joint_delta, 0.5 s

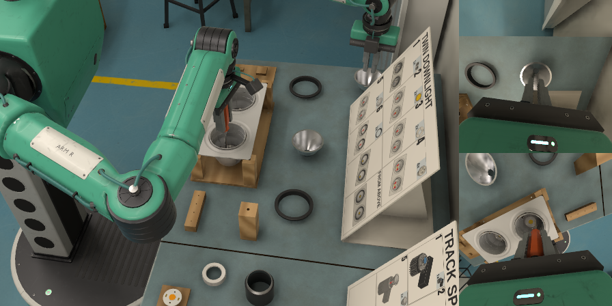R joints 87 28 -80 114 -90 99 -80, 490 -61 950, 1 0 -100, -25 -97 0, 25. L joints 84 20 -80 42 -100 92 -78, 806 251 881, 0 0 -100, 98 -17 0, 9. Torso joints 560. Base. Camera 738 -957 1868, -18 65 -74, 98 19 -6

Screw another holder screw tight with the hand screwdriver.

R498498498497497498499475 L500500500500500500500501 B500500500
